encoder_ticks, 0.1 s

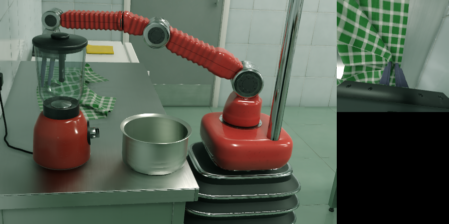R joints 13 61 32 0 79 -107, 810 -176 31, 14 -3 -99, 99 8 13, 14. Camera 690 1697 693, -19 -90 -38, -98 18 7
2191,2738,2410,2046,2951,832,14

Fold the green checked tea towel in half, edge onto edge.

2190,2755,2370,2047,2971,833,44
